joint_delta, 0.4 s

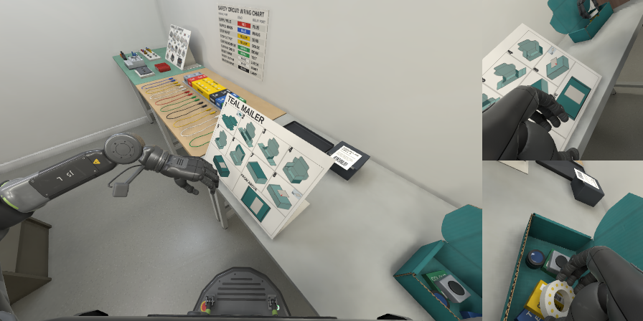R joints -45 22 92 116 93 -103 -47, 47 -535 925, -1 8 -100, 98 17 0, 48, tips 15 11 124, 21 72 125, 4 76 125, -13 69 121, -27 87 110. L joints 61 62 -62 122 -69 56 137, 340 114 967, 0 -26 -96, 0 96 -26, 38, tips 15 -20 124, 21 -73 125, 4 -73 125, -12 -73 121, -28 -75 109. Torso joints 294. Base. Camera 88 0 1383, 67 1 -74, 1 -100 0

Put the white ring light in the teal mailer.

R508486479494480512478486t501515499i499491498m500496500r500499500l499502499 L500500500500500500501500t500500500m500500500r500501500l500501500
